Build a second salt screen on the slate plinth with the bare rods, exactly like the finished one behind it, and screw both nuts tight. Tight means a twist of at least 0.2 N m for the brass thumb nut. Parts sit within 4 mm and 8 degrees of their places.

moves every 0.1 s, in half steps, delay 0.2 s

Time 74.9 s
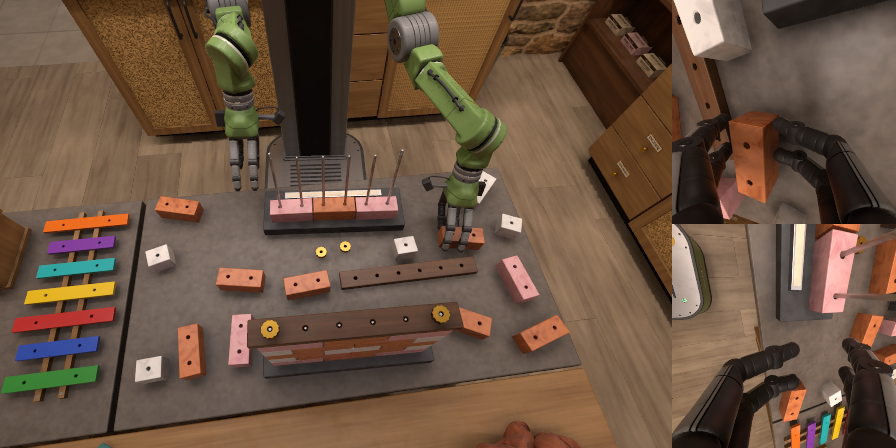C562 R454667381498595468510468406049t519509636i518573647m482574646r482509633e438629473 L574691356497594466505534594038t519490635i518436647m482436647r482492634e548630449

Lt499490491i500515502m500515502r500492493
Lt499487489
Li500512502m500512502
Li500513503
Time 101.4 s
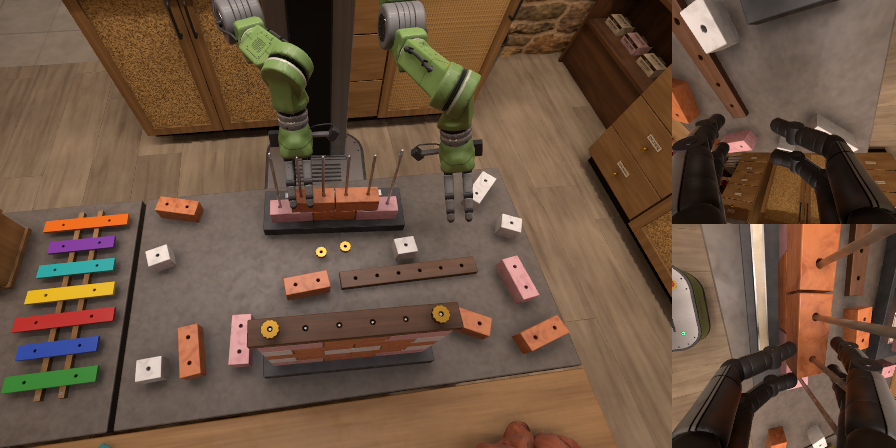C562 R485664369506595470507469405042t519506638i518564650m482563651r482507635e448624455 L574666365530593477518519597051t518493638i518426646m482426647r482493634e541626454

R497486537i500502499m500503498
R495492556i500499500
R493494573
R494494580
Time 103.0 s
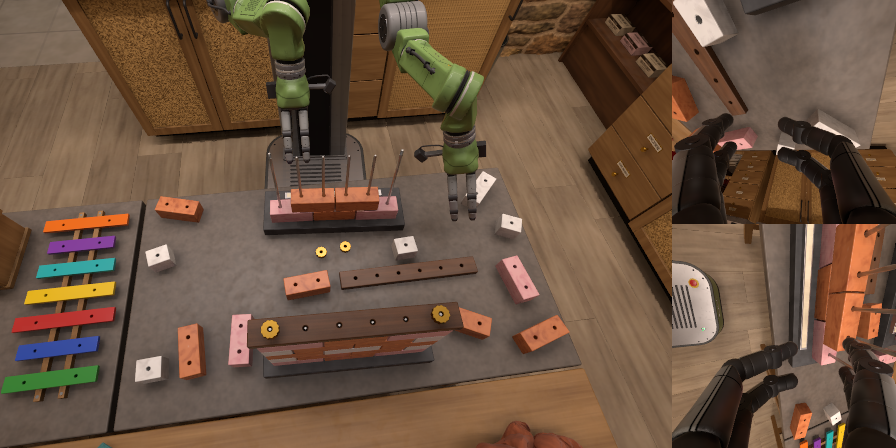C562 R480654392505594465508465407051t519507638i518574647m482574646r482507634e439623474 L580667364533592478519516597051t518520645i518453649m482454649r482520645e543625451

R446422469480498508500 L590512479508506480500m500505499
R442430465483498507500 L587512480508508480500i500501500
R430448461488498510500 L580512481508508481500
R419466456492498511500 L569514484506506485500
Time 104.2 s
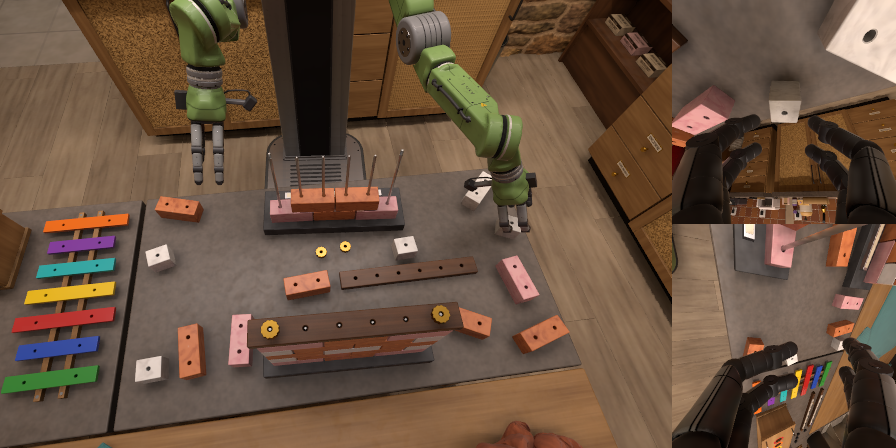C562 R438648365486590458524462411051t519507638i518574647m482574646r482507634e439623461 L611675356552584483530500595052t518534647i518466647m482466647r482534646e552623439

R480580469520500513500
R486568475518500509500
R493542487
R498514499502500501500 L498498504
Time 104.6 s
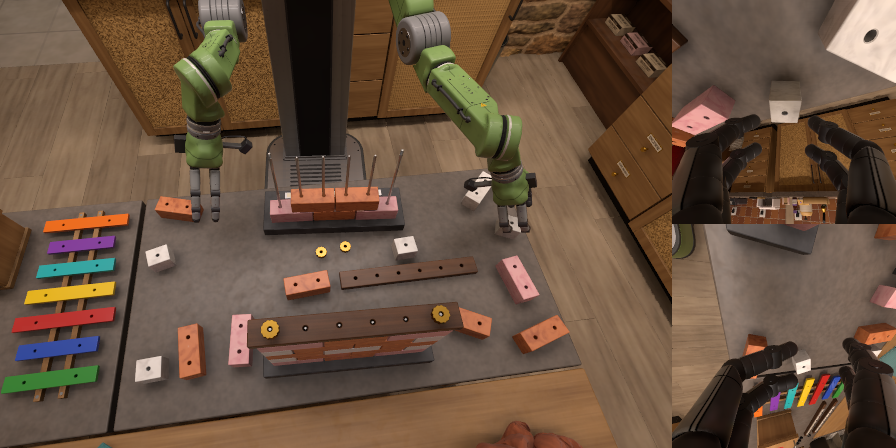C562 R433665358478594473526479406051t519507638i518574647m482574646r482507634e439624450 L611675356552584483530500595052t518534647i518466647m482466647r482534646e552623439

hold
hold
hold
hold
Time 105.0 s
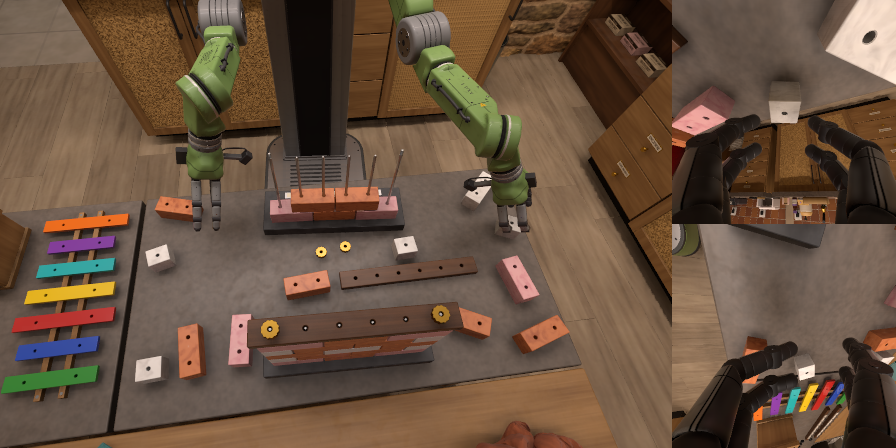C562 R433667358478594474527480406051t519507638i518574647m482574646r482507634e440624449 L610675356552584483530500595052t518534647i518466647m482466647r482534646e551623439

R499502497
R501502498
hold
hold
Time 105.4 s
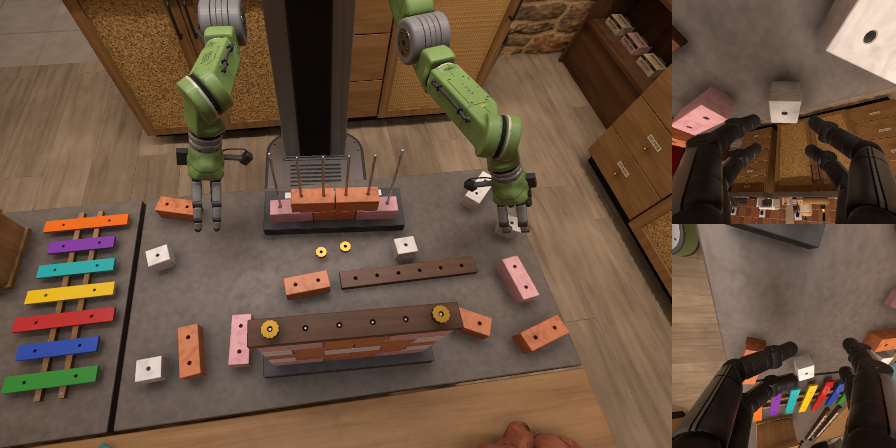C562 R433667357478594474526480406051t519507638i518574647m482574646r482507634e440624449 L611675356552584484530500595052t518534647i518466647m482466647r482534646e552623439

hold
L501510503
L501524503
L501534503
L499536502
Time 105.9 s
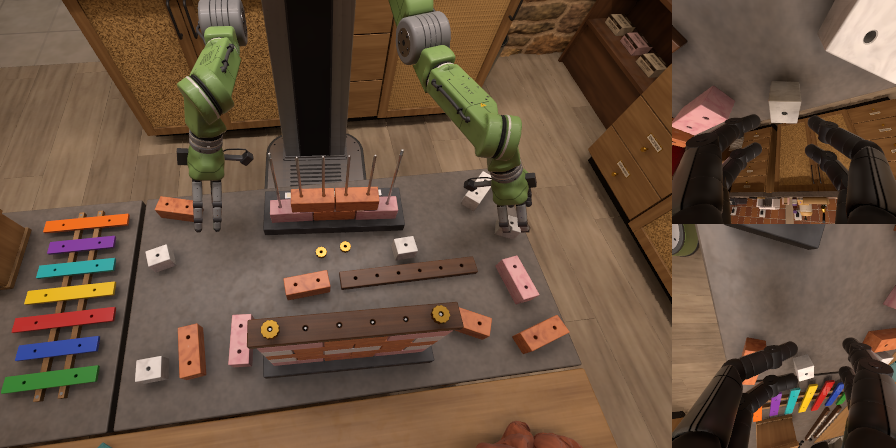C562 R433667357478594474527480406051t519507638i518574647m482574646r482507634e440624449 L611677356552584484530500595052t518534647i518466647m482466647r482534646e552624439

L499536502
L500534504
L500526504
L500516504
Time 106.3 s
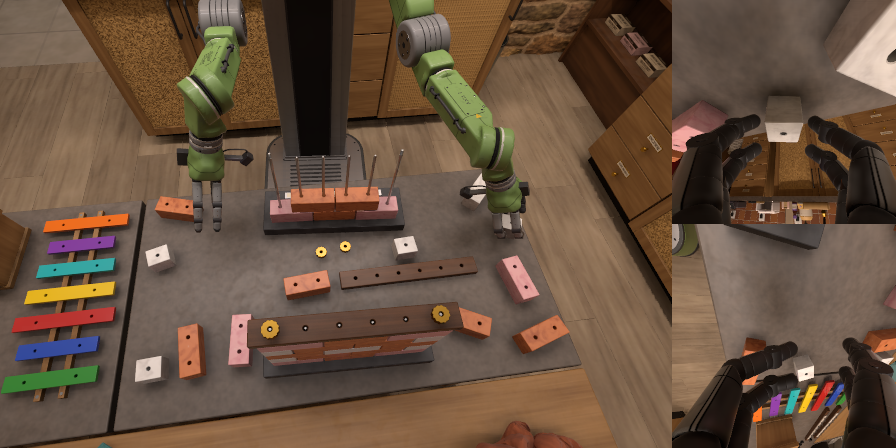C562 R433667357478594474527480406051t519507638i518574647m482574646r482507634e440624449 L611685356552584484530500595052t518534647i518466647m482466647r482534646e552625438

L499506502
hold
hold
hold
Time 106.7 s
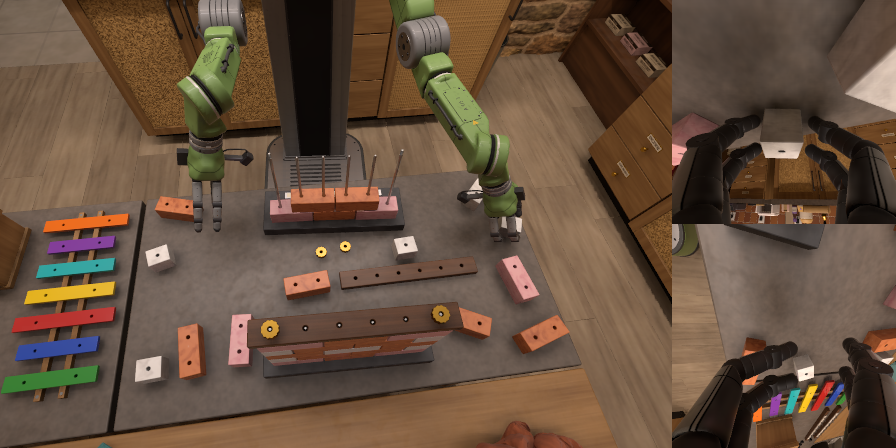C562 R433667357478594474527480406051t519507638i518574647m482574646r482507634e440624449 L611688356552584484530500595052t518534647i518466647m482466647r482534646e552626438

Lt500494500i500506500m500506500r500495500
Lt500489500i500511500m500511500r500489500
Lt500488500i500512500m500512500r500489500
Lt500496499i500506499m500506499r500495499
Lt500489496i500518494m500517494r500484495
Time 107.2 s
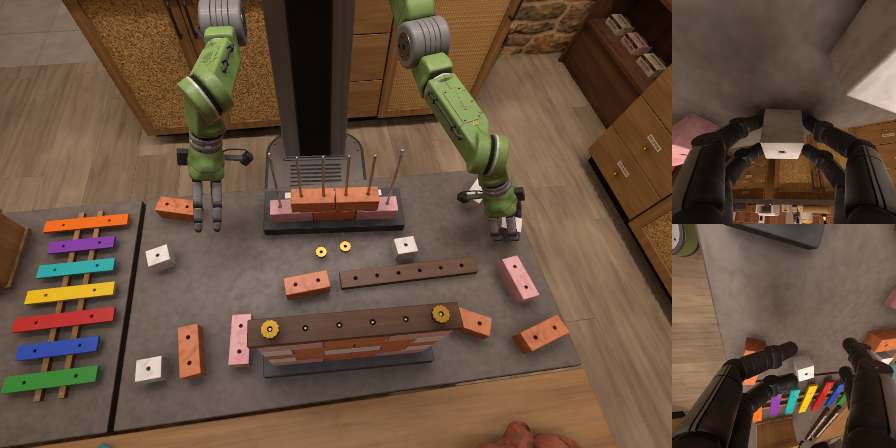C562 R433667357478594474527480406051t519507638i518574647m482574646r482507634e440624449 L611688356552584483530500595037t518526647i518473647m482473647r482526647e552626438

Lt500478491i500532486m500532486r500470487
Lt500472487i500539480m500539480r500462481
Li500538481m500538481
L499492502r500463482
L501484503
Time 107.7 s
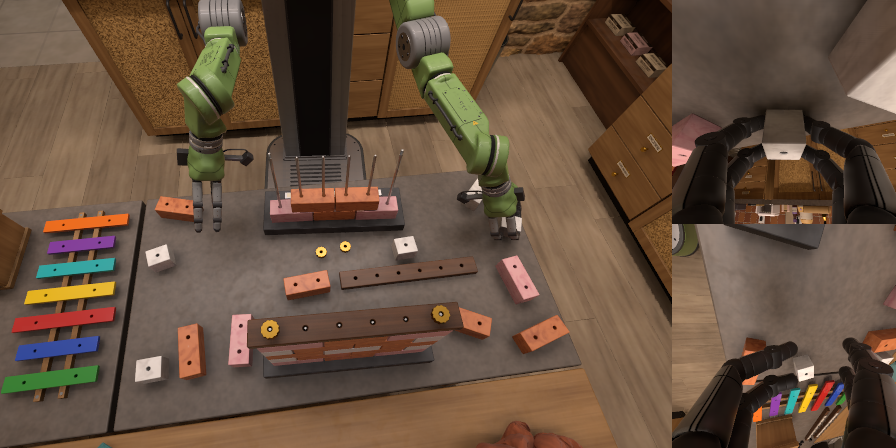C562 R433667357478594474527480406051t519507638i518574647m482574646r482507634e440624449 L611688356552584484530500595033t519524646i518475646m482475646r482525645e552626438

L501472503
L500462504
L499450502
L499440502
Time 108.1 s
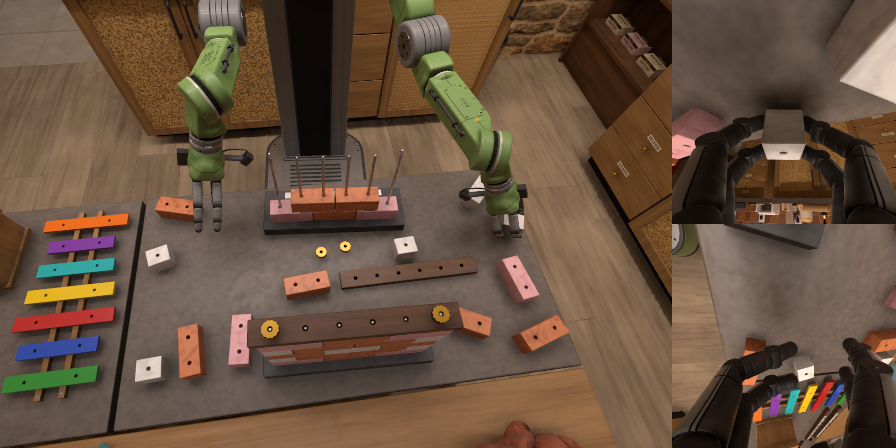C562 R433667357478594474527480406051t519507638i518574647m482574646r482507634e440624449 L611683357552584483530500595033t519524646i518475646m482475646r482525645e552625439

L499450502
L499474502
hold
hold
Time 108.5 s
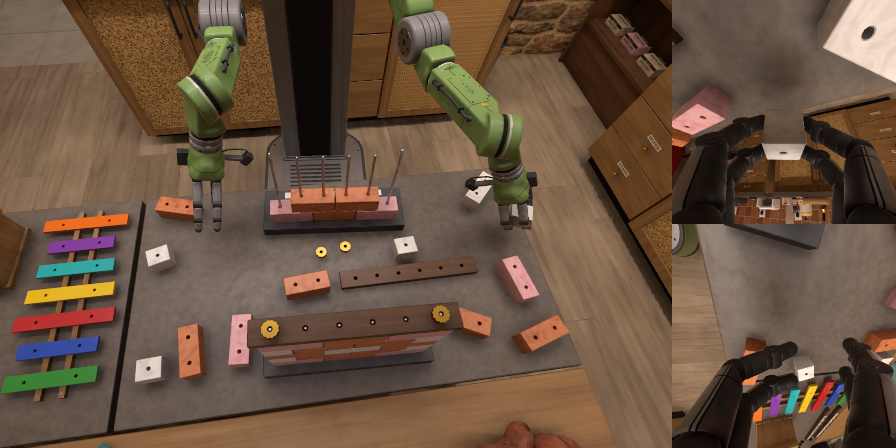C562 R433667357478594474527480406051t519507638i518574647m482574646r482507634e440624449 L611674357552584483530500595033t519524646i518475646m482475646r482525645e552623439

L489486503507510504500
L479474505514522507500
L475468505517526507500
L475468505517528507500
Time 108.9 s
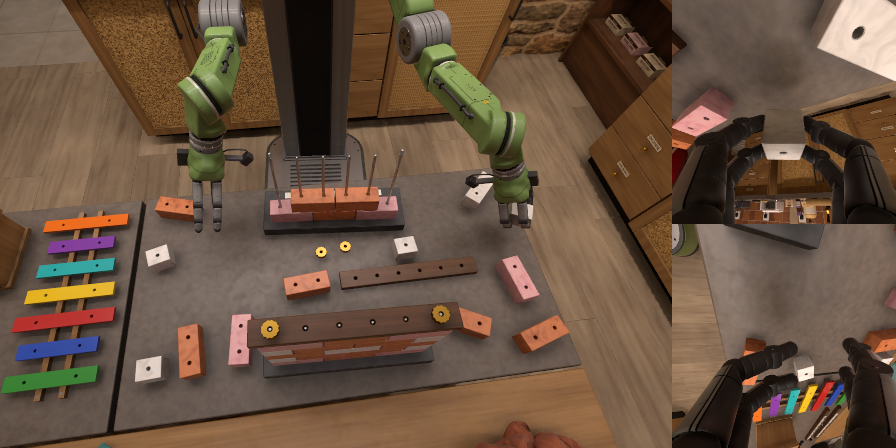C562 R433667357477594474527480406051t519507638i518574647m482574646r482507634e440624449 L609672357548586484537496593033t519524646i518475646m482475646r482525645e552622439

L474468502516528508500
L474468502515530510500
L474468502513530509500
L475468505514530507500
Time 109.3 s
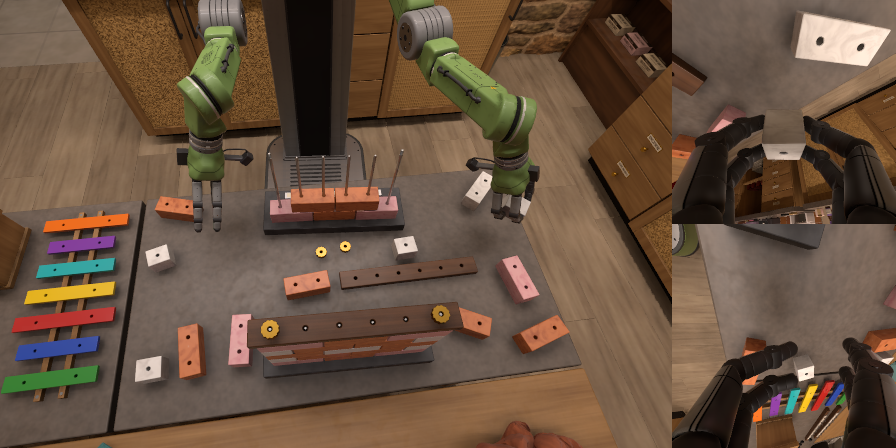C562 R433667357478594474527480406051t519507638i518574647m482574646r482507634e440624449 L604666357540590485556489582033t519524646i518475646m482475646r482525645e552620438

L475466505514530507500
L473466504513530509500
L472468501512530511500
L472468501511532510500
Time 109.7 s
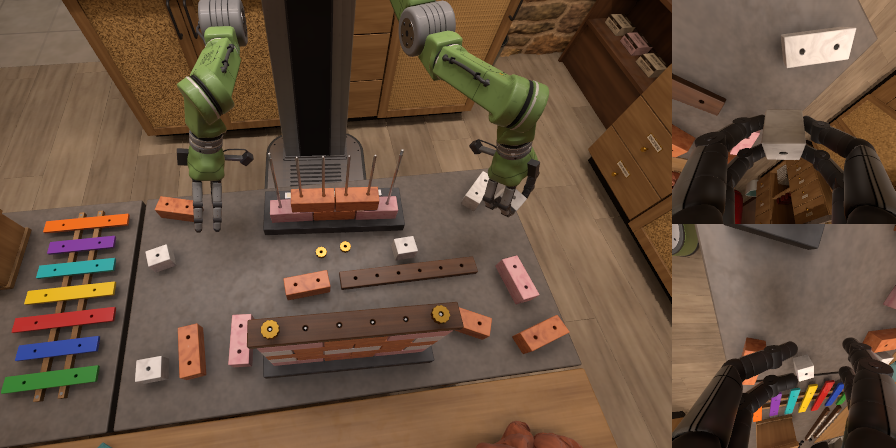C562 R433667357478594474527480406051t519507638i518574647m482574646r482507634e440624449 L599660358532594486574485566033t519524646i518475646m482475646r482525645e552616438

L473468504511532510500
L473468504509532509500
L471468503509532509500
L468470506509534509500
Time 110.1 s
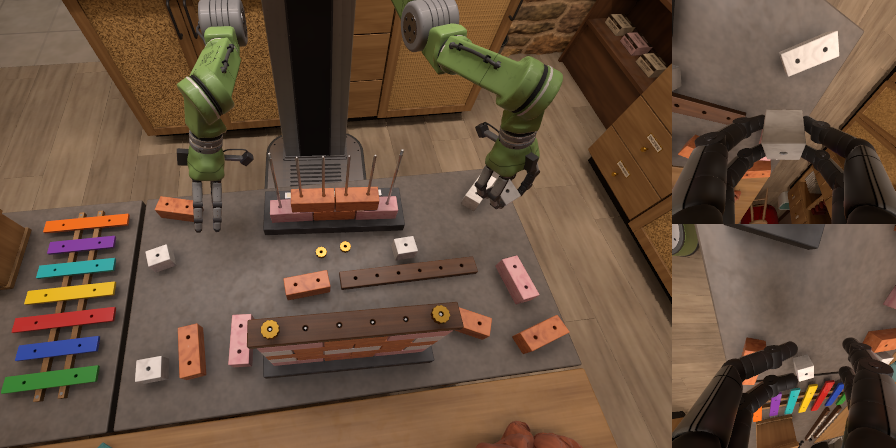C562 R433667357478594474527480406051t519507638i518574647m482574646r482507634e440624449 L593653358522597486588486546033t519524646i518475646m482475646r482525645e553613437

L468470506509534509500
L469472504506532510500
L470472502506532510500
L469472504506534510500
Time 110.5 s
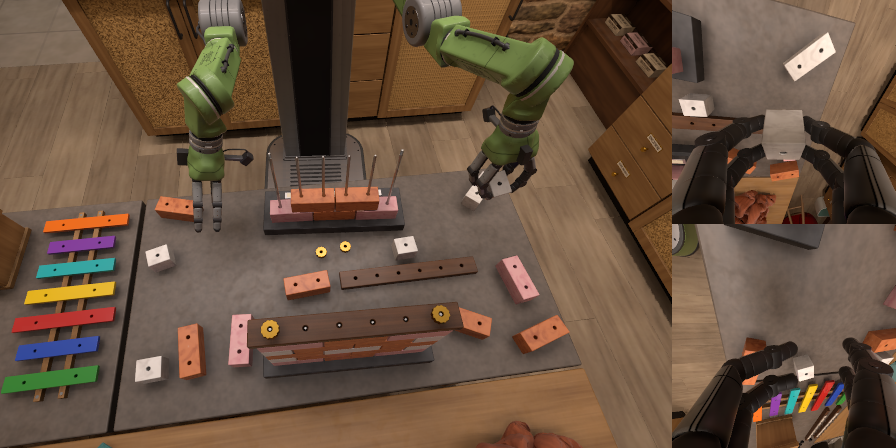C562 R433667357478594474527480406051t519507638i518574647m482574646r482507634e440624449 L586648358513598488597490522033t519524646i518475646m482475646r482525645e553609436

L469472504503534511500
L468472506503534511500
L469472507503534511500
L469474504501536512500
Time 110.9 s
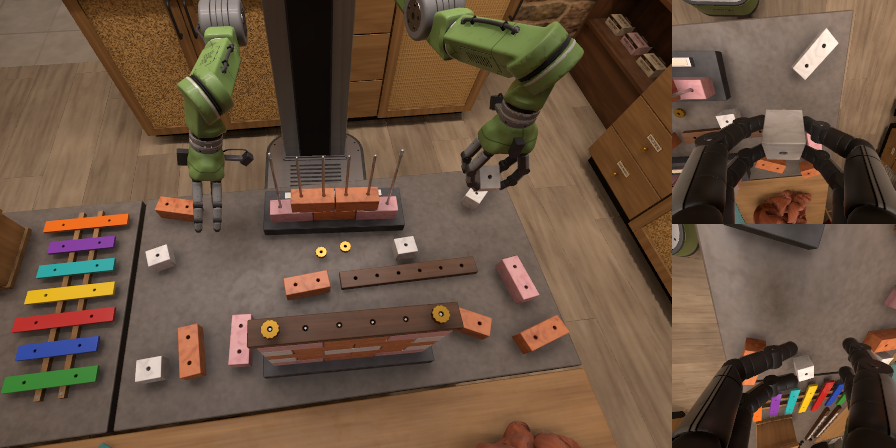C562 R433667357478594474527480406051t519507638i518574647m482574646r482507634e440624449 L579642359502599489600497497033t519524646i518475646m482475646r482525645e553605435

L469474504501534512500
L466474505499534511500
L466474505499534511500
L466474505499534511500
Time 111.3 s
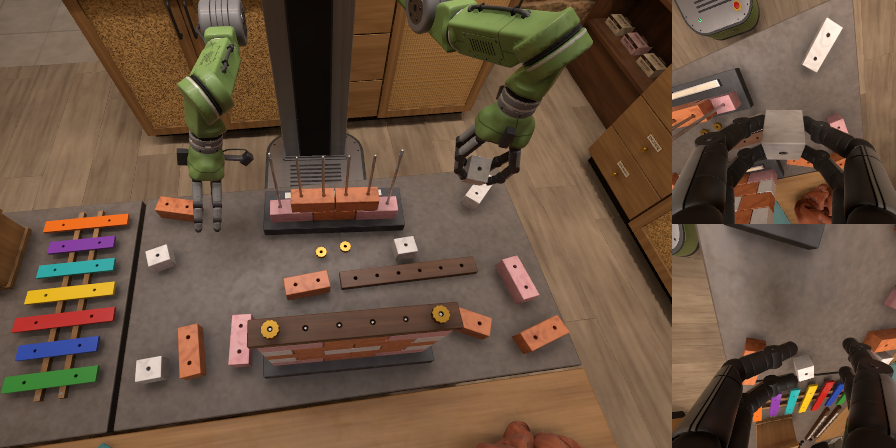C562 R433667357478594474527480406051t519507638i518574647m482574646r482507634e440624449 L572637359492599490596505471033t519524646i518475646m482475646r482525645e552601435

L467472503497534510500
Re498500499 L466474505496534512500e498470499
Re501502498 L468474506496532512500e497466501
Re502510492 L468474506494532511500e497466501
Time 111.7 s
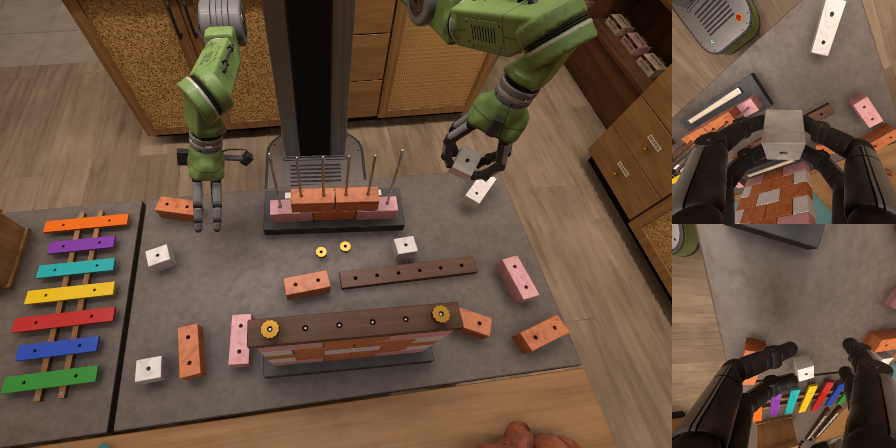C562 R433667357478594474527480406051t519507638i518574647m482574646r482507634e440624449 L565632360482598492584511448033t519524646i518475646m482475646r482525645e552596435

L468478506494532511500
R499500502 L467480503494532512500
L467480503492532511500
L466478505492532511500
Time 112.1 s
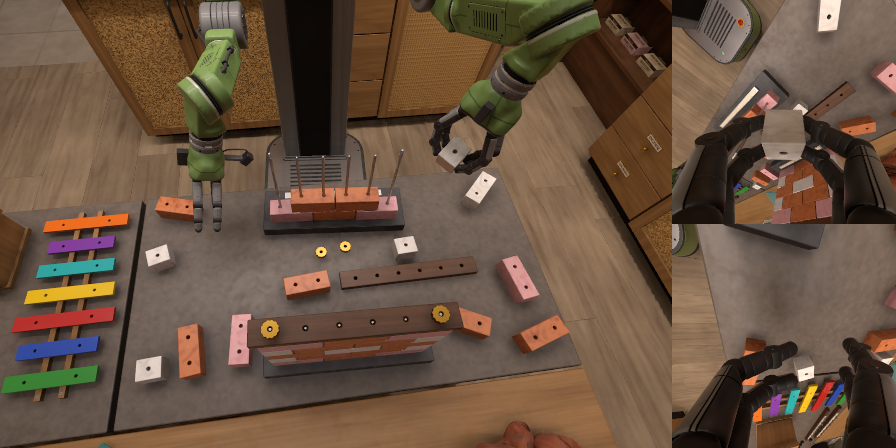C562 R433667357478594473526480406051t519507638i518574647m482574646r482507634e440626449 L557628360472596493568515429033t519524646i518475646m482475646r482525645e551591435

L466478505492530511500
L464480504490530511500
L463482506490530511500
L464482504489530512500
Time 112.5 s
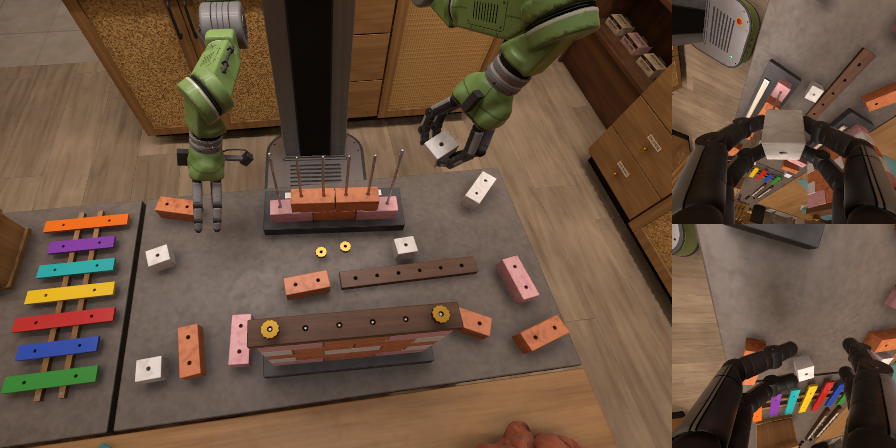C562 R433667357478594474526480406051t519507638i518574647m482574646r482507634e440626449 L550624361463593494549514414033t519524646i518475646m482475646r482525645e551589435

L467484503487528511500
L466486505487528511500
L465486506487528511500
L467488507487528511500
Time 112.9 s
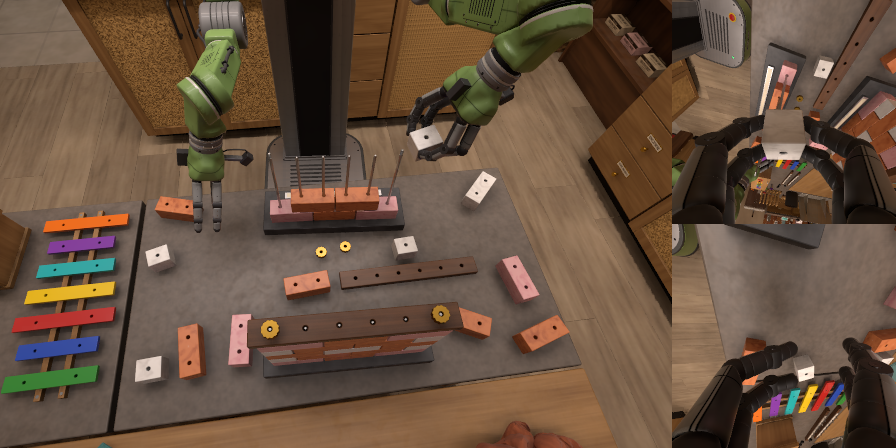C562 R433667357478594474527480406051t519507638i518574647m482574646r482507634e440626449 L542621361454589495528509404033t519524646i518475646m482475646r482525645e550588435

L472500506485526510500
L479510505485524510500
L489508503492516507500
R499498502
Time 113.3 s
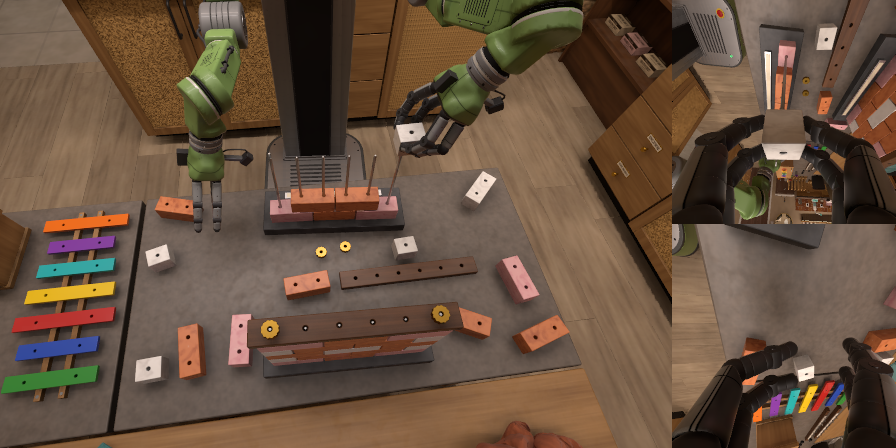C562 R433667357478594474526480406051t519507638i518574647m482574646r482507634e440626449 L536621362447584496508501400033t519524646i518475646m482475646r482525645e549590436

hold
hold
L497498505
L497500505
L498502504
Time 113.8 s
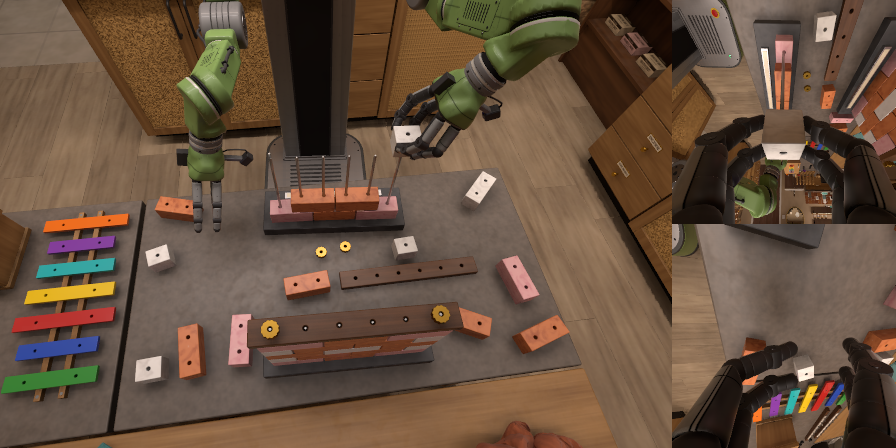C562 R433667357478594474527480406051t519507638i518574647m482574646r482507634e440626449 L536621362446584497505500400033t519524646i518475646m482475646r482525645e549591436

L498504504
L498508504
L501514503
L501516503e501508498
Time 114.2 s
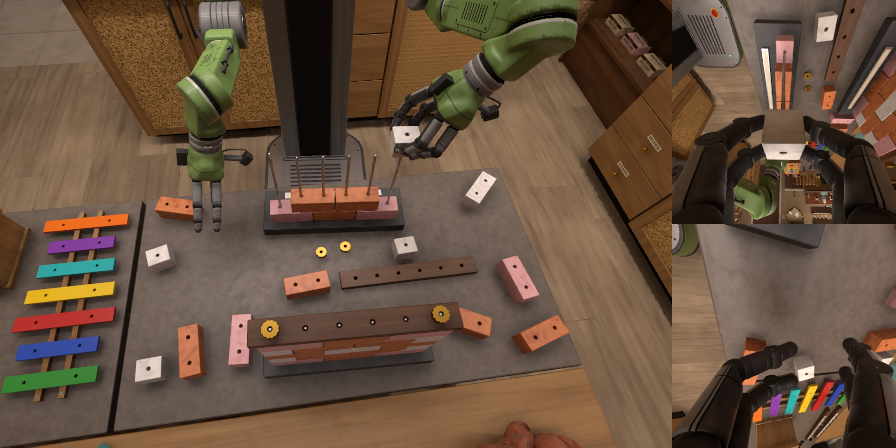C562 R433667357478594474527480406051t519507638i518574647m482574646r482507634e440626449 L535622362446584497505500400033t519524646i518475646m482475646r482525645e549592436

L501516503e501504498
L499514502e500504500
L499514502
hold
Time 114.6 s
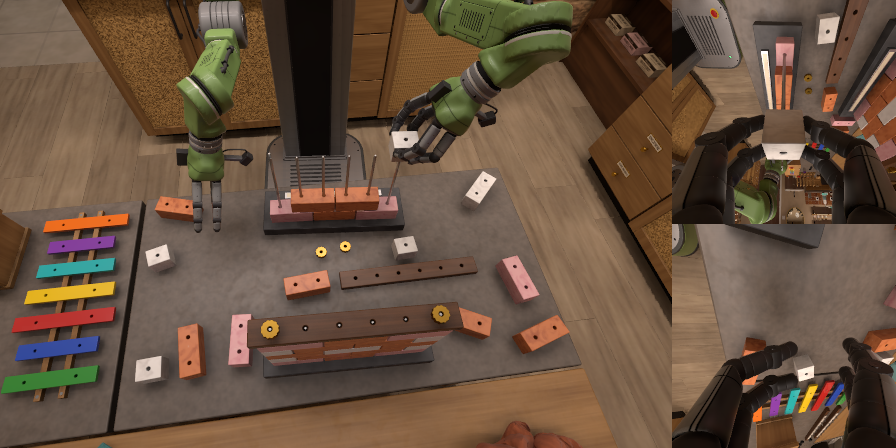C562 R433667357478594474527480406051t519507638i518574647m482574646r482507634e440625449 L536626362445584497505500400033t519524646i518475646m482475646r482525645e549593437

L499512502
hold
hold
L501504503
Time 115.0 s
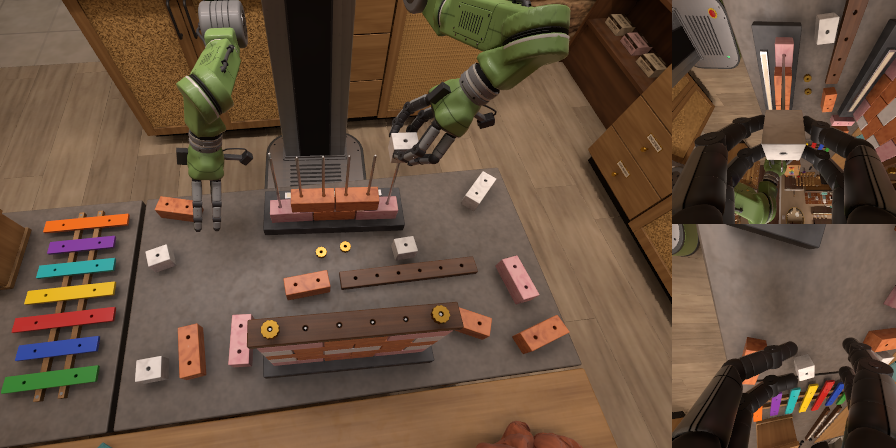C562 R433667357478594474527480406051t519507638i518574647m482574646r482507634e440625448 L536626362445584496505499400033t519524645i518475646m482475646r482524645e549593436

L501500503
hold
L500502504
L500504504
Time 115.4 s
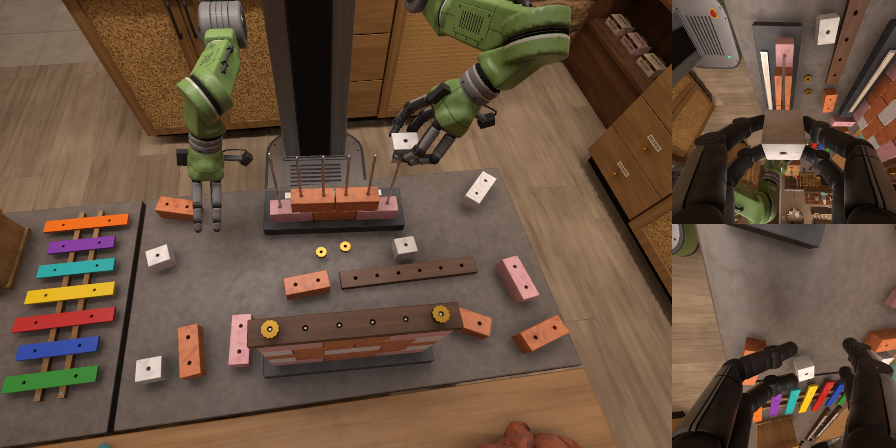C562 R433667357478594474526480406051t519507638i518574647m482574646r482507634e440625448 L536626362445584497505500400033t519524645i518475646m482475646r482524645e549593436

L500506504
L500508504
L499512502
L499512502500502500500
hold
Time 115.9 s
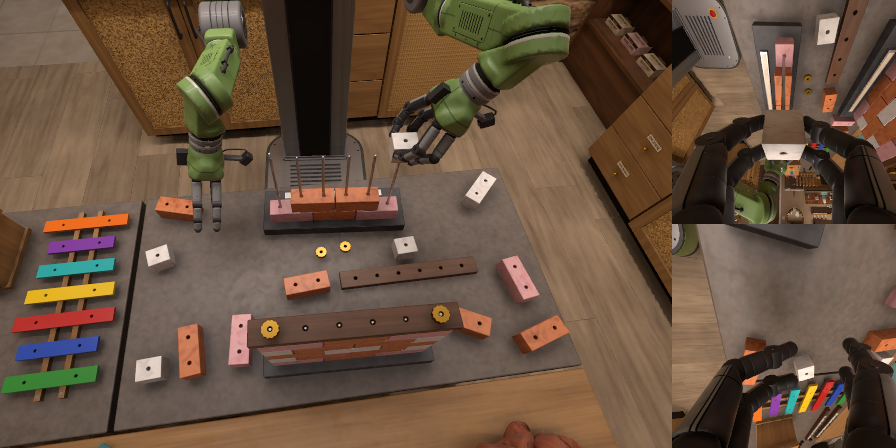C562 R433667357478594474526480406051t519507638i518574647m482574646r482507634e440625449 L536626362445584496505499400033t519524645i518475646m482475646r482525645e549593437

hold
L498506504
L498502504
L500502504
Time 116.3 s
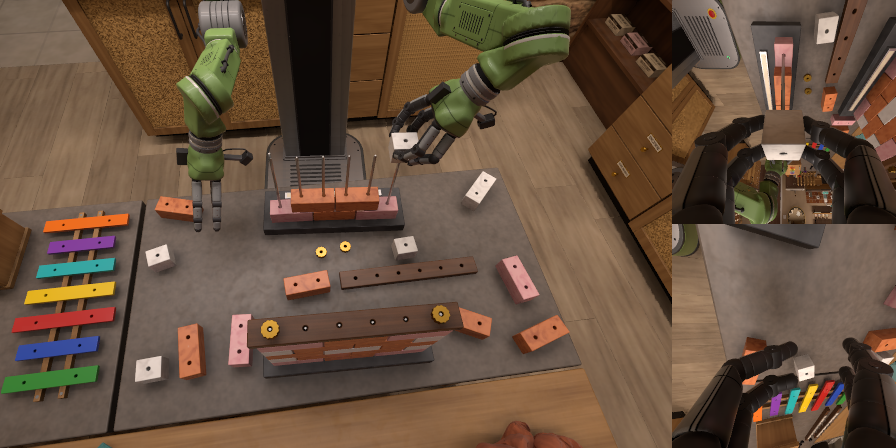C562 R433667357478594474527480406051t519507638i518574647m482574646r482507634e440625448 L536626362445584497505499400033t519524645i518475646m482475646r482525645e549593436

L501504507
L498504508
hold
L496496503
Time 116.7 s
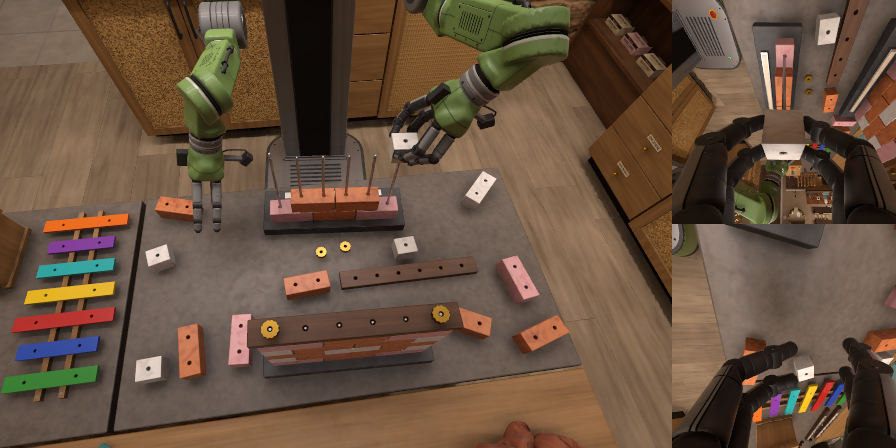C562 R433667357478594474526480406051t519507638i518574647m482574646r482507634e440625449 L536627363445584497505499400033t519524645i518475646m482475646r482525645e549594437

L496496500
hold
L498498499
L501498498
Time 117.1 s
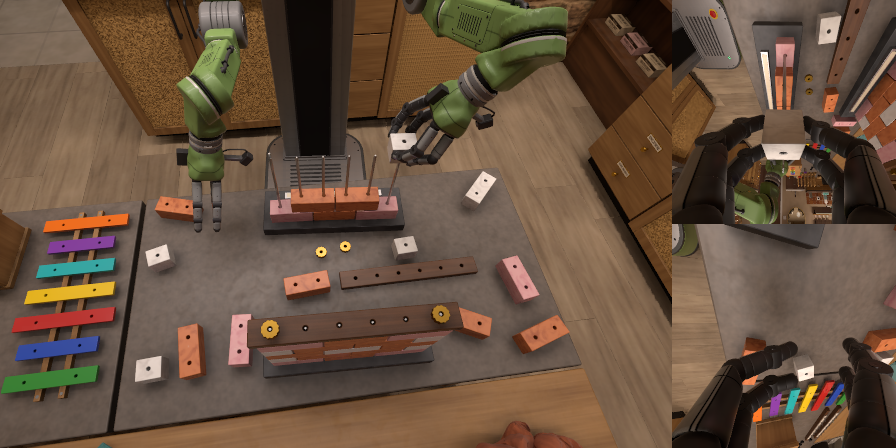C562 R433667357478594474527480406051t519507638i518574647m482574646r482507634e440625449 L535627362445584497505499400033t519524645i518475646m482475646r482525645e549594437

L503498499
L504498502
L505498503
L504498505
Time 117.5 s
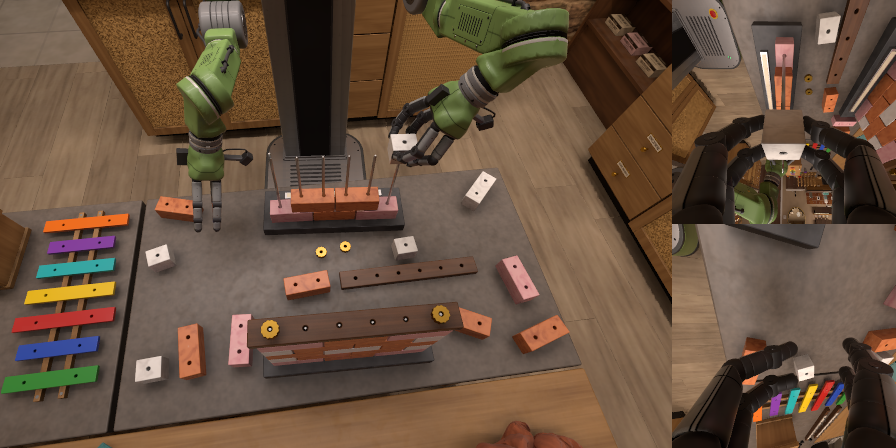C562 R433667357478594474526480406051t519507638i518574647m482574646r482507634e440625449 L535627362445584497505500400033t519524645i518475646m482475646r482524645e549593436

L502498505
L499498506
L497500505
L498502504
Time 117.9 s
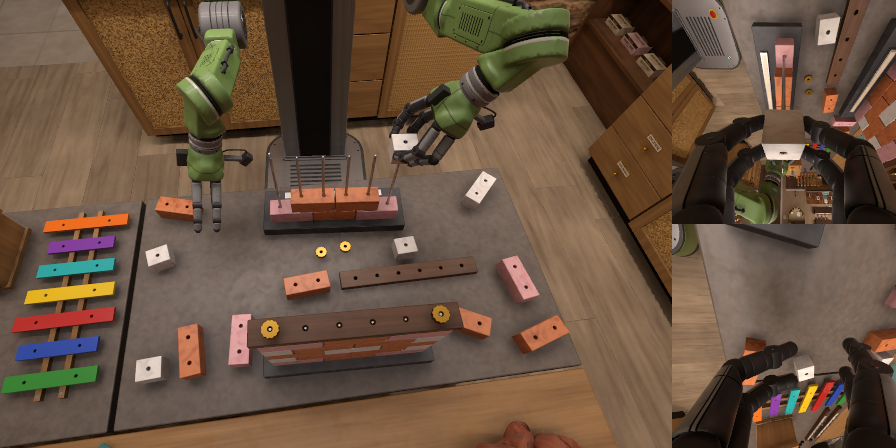C562 R433667357478594474526480406051t519507638i518574647m482574646r482507634e440625449 L536627362445584497505499400033t519524645i518475646m482475646r482525645e549594437

L499502502
hold
hold
hold
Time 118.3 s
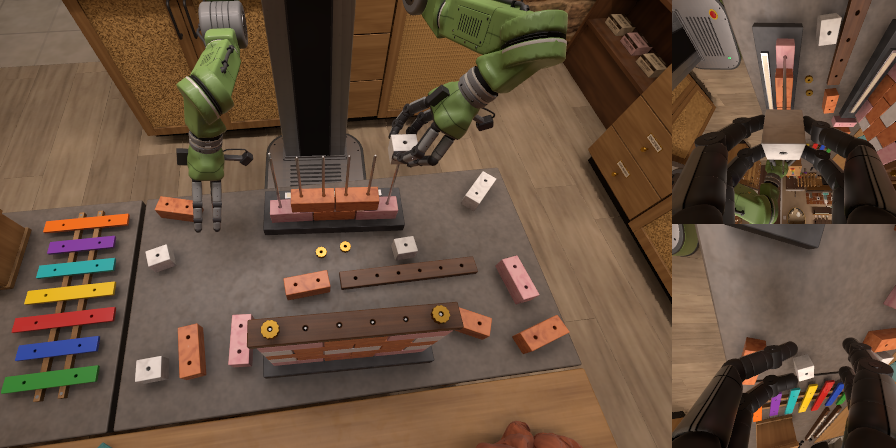C562 R433667357478594474527480406051t519507638i518574647m482574646r482507634e440625449 L536628362445584497505499400033t519524645i518475646m482475646r482525645e549594437

L498498504
L498500504
L499508502501498498500
L499520502
L499536502
L500552500498500499500
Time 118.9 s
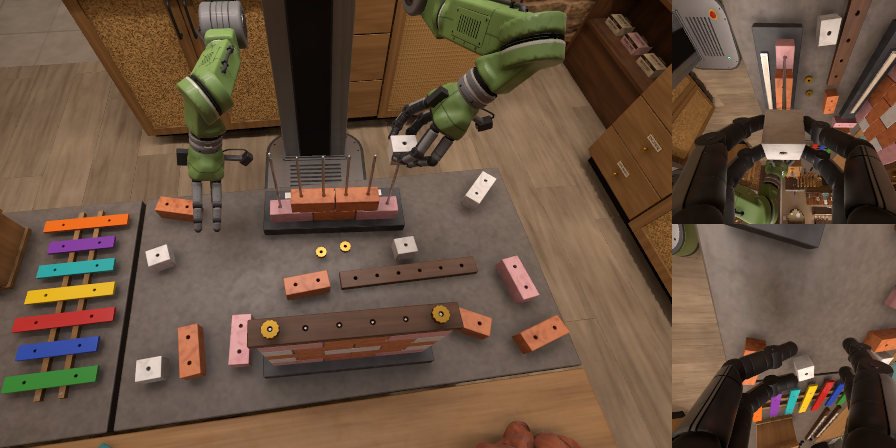C562 R433667357478594474527480406051t519507638i518574647m482574646r482507634e440625449 L536629362446584497505500400033t519524645i518475646m482475646r482525645e549596437

L500574500
L501592503
L501600503
L501600503
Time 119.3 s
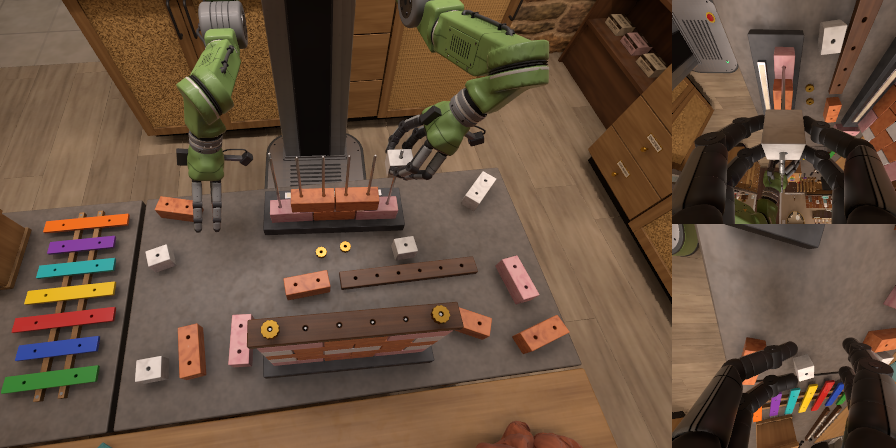C562 R433667357478594474527480406051t519507638i518574647m482574646r482507634e440625449 L536643362446584497505500400033t519524645i518475646m482475646r482524645e548606438

L501586503
L501568503
L501548503
L501532503t500474489
